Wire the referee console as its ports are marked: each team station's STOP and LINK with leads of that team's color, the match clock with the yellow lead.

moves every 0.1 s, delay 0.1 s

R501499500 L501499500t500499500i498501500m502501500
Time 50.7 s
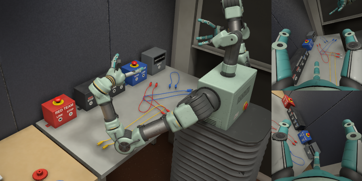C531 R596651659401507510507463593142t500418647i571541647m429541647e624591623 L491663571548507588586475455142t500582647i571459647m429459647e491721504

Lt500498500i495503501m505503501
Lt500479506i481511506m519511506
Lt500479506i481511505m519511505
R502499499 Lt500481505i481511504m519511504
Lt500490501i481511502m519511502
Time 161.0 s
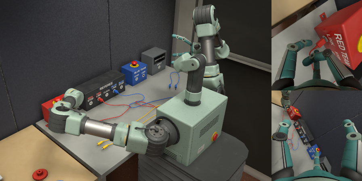C531 R553656610401507515512463592142t500418647i571541647m429541647e580596572 L406739565463587534437450559032t500471602i519489647m482489647e430669477

Li492505501m508505501
Li492505499m508505499
hold
Lm506504498
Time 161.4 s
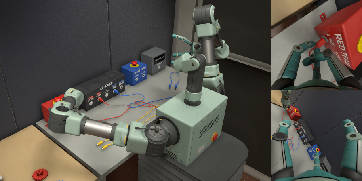C531 R553656610401507515512463592142t500418647i571541647m429541647e580596572 L406739565463587534437450559018t500472602i510495648m490494648e430669477

Li496502498m508505497
Li493503497m510506496
Li491504495m512507495
Lt500500498i488504494m512507493
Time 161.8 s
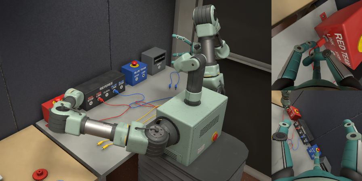C531 R553656610401507515512463592142t500418647i571541647m429541647e580596572 L406739565463587534437450559016t500472603i510496648m492496648e430669477

Lt500501498i486504493m513506492
Li483503491m511505492
hold
hold
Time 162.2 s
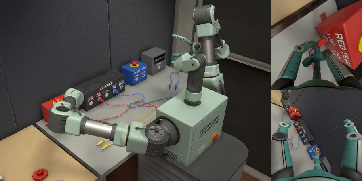C531 R553656610401507515512463592142t500418647i571541647m429541647e580596572 L406739565464587534437450559015t500472600i509496647m492497647e430669477

hold
L498497502
L495496505
L493496507
L491496508
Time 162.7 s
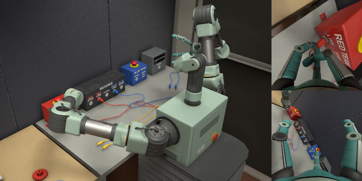C531 R553655610401507515512463592142t500418647i571541647m429541647e580596572 L406739565464587534437451559016t500473601i508494647m491494647e430669477

L490496509i499503500m504503499
L489496511t500500499i499507499m507507498
L488496511i498512498m508512496
L489496511i495518495m508517495
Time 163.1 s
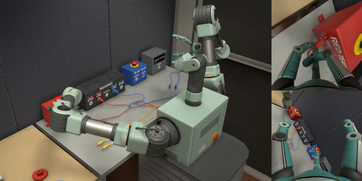C531 R553656610401507515512463592142t500418647i571541647m429541647e579596572 L404738567464587533436451560021t500473600i510490649m491489649e430669480

L487495510t500500501i493521493
L486495512m507518494
L485496512
hold
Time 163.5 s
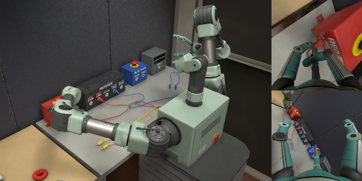C531 R554655609401507515512463592142t500418647i571541647m429541647e579596572 L403738568465588532436452560024t500472601i510487650m491487650e431670481

Lt500499502
hold
hold
L491498507
L494499504
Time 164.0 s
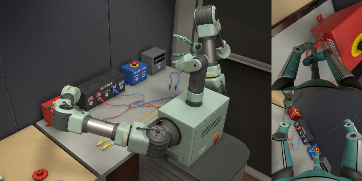C531 R554655609401507515512463592142t500418647i571541647m429541647e579596572 L403738568465588532436453560027t500471603i510486650m491485650e431670482

L497499501
L499499499
L501499498
L502499497
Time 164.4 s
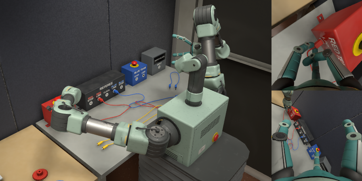C531 R553656610401507515512463592142t500418647i571541647m429541647e579596572 L404738567465588533436452560021t500471603i510491649m491490650e430669480

L501497498
hold
hold
L498495502t500500499i493512494m508509495
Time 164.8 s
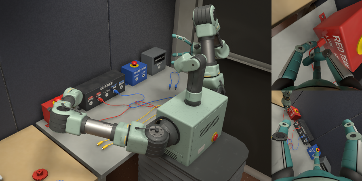C531 R553656610401507515512463592142t500418647i571541647m429541647e579596572 L405739566464587533436451560016t500472603i510498648m491497649e430669478

L498495502502500501500t500501498
Li492513493m509508494
Li492514492
Li505499499m493496500
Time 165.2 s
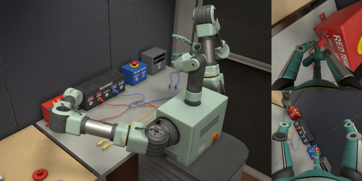C531 R553656610401507515512463592142t500418647i571541647m429541647e579596572 L405739566464587534436451559015t500472601i510499648m491498649e430670478

Lt500499501i507495500
Li507495500m492495500
Lt500499501i507495499m492496499
Lt500500501i507495501m491496500
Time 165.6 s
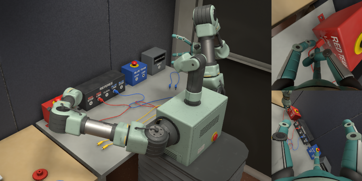C531 R553656610401507515512463592142t500418647i571541647m429541647e580596572 L404738566464587534436450559026t500472602i516495648m484493648e430669478

Lt500501499i504496500m496497500
Lt500501498i502497500m499498500
Li500498499m502498499
hold
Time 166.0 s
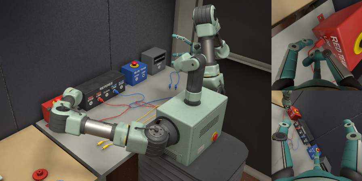C531 R553656610401507515512463592142t500418647i571541647m429541647e580596572 L404738566464586535437450559033t500472600i520490647m480489648e430669478

Li500499499m501499499
Lt500500501i500499500
hold
Lt500499502i500499500
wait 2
Rt500501499i496498500m504498500
Rt500518506i481489506m519489506
Rt500521506i481489505m519489505
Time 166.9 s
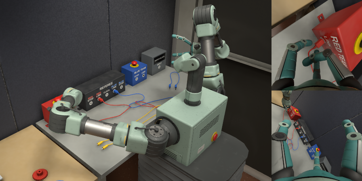C531 R553656610401507515512463592137t500422648i565538648m434538648e580596572 L404738566464587535436450559034t500471602i520489647m481489647e430669478

Rt500520505i481489504m519489504
Ri481489502m519489502
Rt500507500i482490500m519489500
Rt500507499i485491499m519489499
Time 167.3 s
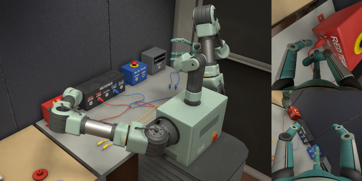C531 R553656610401507515512463592086t500442653i541524652m459524652e580596572 L404738566464587535436450559034t500471602i520489647m481489647e430669478

Rt500507499i489494498m519489497
Rt500510498i492495497m518489496
Rt500511497i493496497m518490494
Rt500512497i494497497m517490493
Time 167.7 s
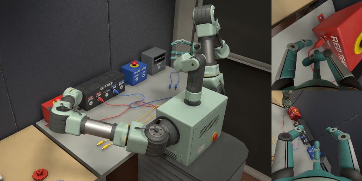C531 R553656610401507515512463592052t500454650i529517649m481511648e580596572 L404738566464587535436450559034t500471602i520489647m481489647e430669478

Rt500510496i495497497m517490491
Rm516491490
Rm515491489
Rm514492488
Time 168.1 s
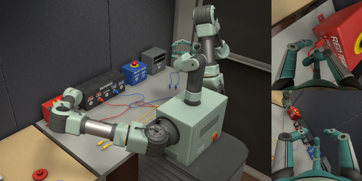C531 R553656610401507515512463592027t500464647i525514647m500500637e580596572 L404738566464587535436450559034t500471602i520489647m481489647e430669478

Rm513492487
R502498499m512493486
Rm510494487
Rm507496489
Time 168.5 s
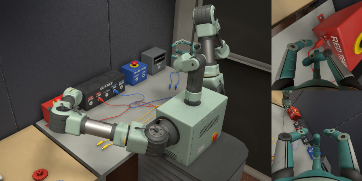C531 R553655610401507515512463592038t500464646i524514646m515491622e580596571 L404738566464587535436450559034t500471602i520489647m481489647e430669478

Rm504498491
Rm502499492
Rt500501500m501500493
Rt500505497m500500493
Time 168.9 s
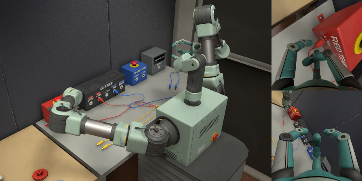C531 R553655610401507515512463592041t500464646i524514646m519489611e580596571 L404738566464587535436450559034t500471602i520489647m481489647e430669478

Rt500504497m500500493
R501502500501497499500m500500493 L501495498
R502507503503492497500t500502497m500500493 L503489497
R503515507506484495500t500503497m499500493 L507479494e502484496
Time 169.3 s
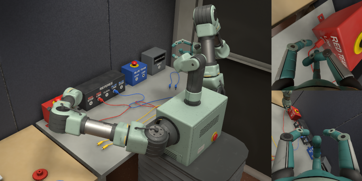C531 R553656610401508513509462592038t500469643i524514646m519489602e580596572 L404737566464587535436450559034t500471602i520489647m481489647e430669477

R504523512509476492500t500504497m499500493 L512468491e502479491
R505530516511469490500t500504498 L519462486500504501500e502475484
R505534518513466489500t500502499m500501497 L528461480500511500500
R504536518513464488500 L537463474499519500500
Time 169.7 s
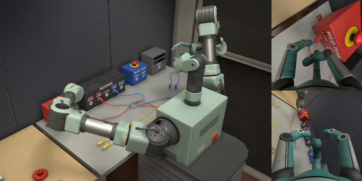C531 R554664614402517486480454586034t500473640i524514646m518489596e586601584 L409728563464586536439449561034t500471602i520489647m481489647e431662472

R503536517514464488500 L546465468499524500500
R503535517514464487500 L551466465500527500500
R503535517514464488500 L554467463500529500500
R503535517514464487500 L551470465500527500500
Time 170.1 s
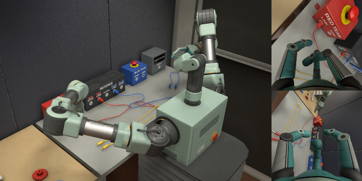C531 R556676618418533454444448564034t500473640i524514646m518490595e587609596 L424718553474586544457449575034t500471602i520489647m481489647e431658458

R502536517514464488500 L544474470499524500500
R502536517514464488500 L532481479499517500500
R501536517514464488500e463531525 L519489487
R501535516514464488500e448534520 L510495494500505499500
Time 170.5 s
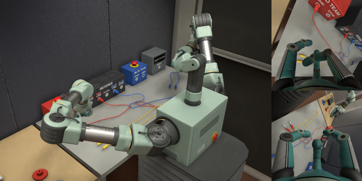C531 R557688623445550434419450529034t500473640i524514646m518490595e582617605 L435711546484586548473450582034t500471602i520489647m481489647e432656449

R500535515514464487500e434537514
R500536514514464487500e429540509
R500536514513464487500e430541503
R501536513513464488500e428543497
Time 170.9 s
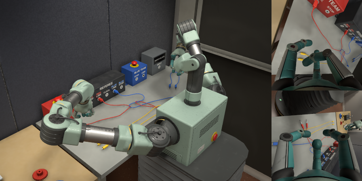C531 R558700628480566428409460490034t500473640i524514646m518490595e562628608 L436711546485586548475450583034t500471602i520489647m481489647e432657448

R501536513513463488500e428546490 L501498499
R502536513513463488500e432545485
R501536513514463487500e438541480
R501536512514463488500
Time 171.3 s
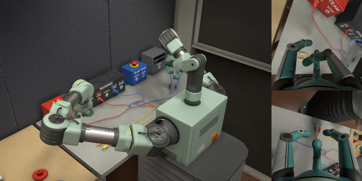C531 R559711632516576436416476451034t500473640i524514646m518490595e542641604 L436711546485586548475450583034t500471602i520489647m481489647e432657448

R501537512514463488500
R502537512514463488500
R502537512514463488500
R502537512514463487500
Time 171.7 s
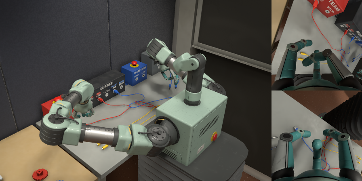C531 R560723637546579460440494420034t500473640i524514646m518490595e526650595 L436711546485586548475450583034t500471602i520489647m481489647e432656448

R503537512514463487500e460532459
R503534511513466488500e467529463
R503529509511471491500
R502521507508479494500
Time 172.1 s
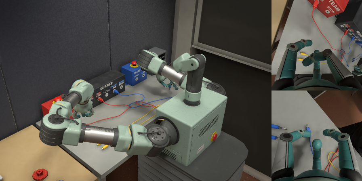C531 R561734641565575491473512404034t500473640i524514646m518490595e515659583 L436711545485586548474450583034t500471602i520489647m481489647e432657448

hold
R502505502503494498500
hold
hold
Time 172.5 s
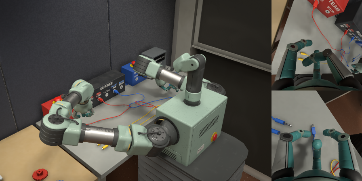C531 R562737643568573501484517403034t500473640i524514646m518490595e513662579 L436711546485586548475450583034t500471602i520489647m481489647e432656448

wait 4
R502500500
L502498500
hold
hold
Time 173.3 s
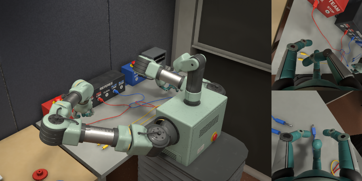C531 R562737643568573502484517403034t500473640i524514646m518490595e512662579 L436711546485586548474450583034t500471602i520489647m481489647e432657448

hold
hold
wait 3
R504506501
R507514503
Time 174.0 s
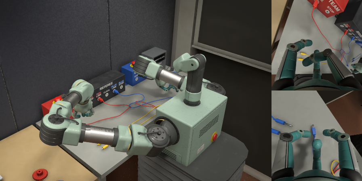C531 R562737643568573502484517403034t500473640i524514646m518490595e512662579 L436711546485586548475450583034t500471602i520489647m481489647e432656448

R510523504500500499500
R512528505
R511526504
R510522503
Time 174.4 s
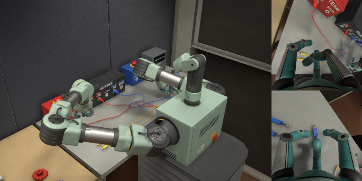C531 R565745644569572501484517403034t500473640i524514646m518490595e513668582 L436711546485586548475450583034t500471602i520489647m481489647e432656448

R508516502
R506512501
hold
hold
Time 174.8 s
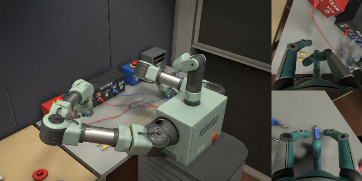C531 R567750645569572502484517403034t500473640i524514646m518490595e513671584 L436711546485586548475450583034t500471602i520489647m481489647e432656448

hold
hold
hold
hold
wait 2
